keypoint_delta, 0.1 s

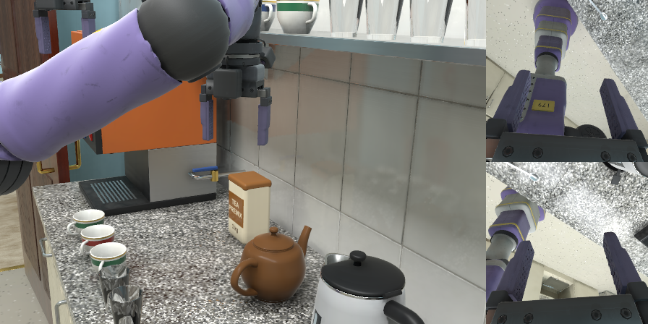R -9 152 675, 0 100 0, 95 0 -31, 68. L -266 47 788, 0 100 0, 95 0 -31, 68. Camera 568, 0 27 96, 100 -1 0

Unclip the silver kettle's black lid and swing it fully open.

L500500500
